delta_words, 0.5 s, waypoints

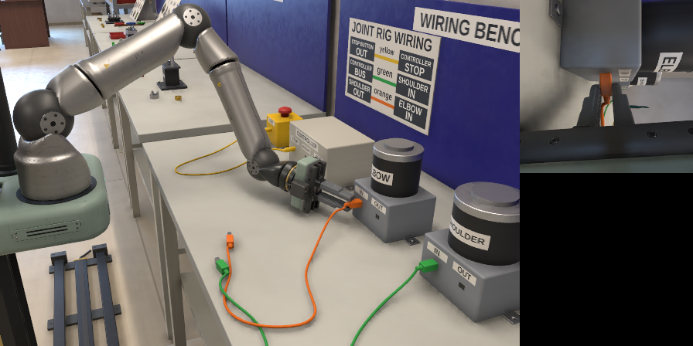R 175 475 931, 77 12 -63, 12 -99 -4, 13. Base. Camera 524, 0 40 92, 100 1 0

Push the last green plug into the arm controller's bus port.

R right 1 up 1 ccw 1 open 12 B500500500
